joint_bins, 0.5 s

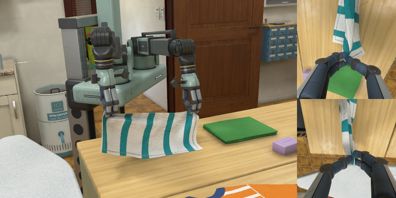R joints 63 105 159 0 -105 -25, 299 -671 1043, 0 0 -100, 78 -63 0, 0, tips 0 7 141, 12 24 146, -12 24 146. L joints -51 96 262 -2 -85 12, 511 -393 971, 15 -14 -98, -76 61 -20, 0, tips 0 7 143, 12 -6 145, -12 -6 145. Torso joints 624. Camera 853 -1560 1404, -39 87 -30, 92 40 -4

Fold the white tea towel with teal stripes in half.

129 130 102 128 126 127 0 128 128 128 128 128 128 128 128 128 128 118 126 134 109 128 0 128 128 128 128 128 128 128 128 128 128
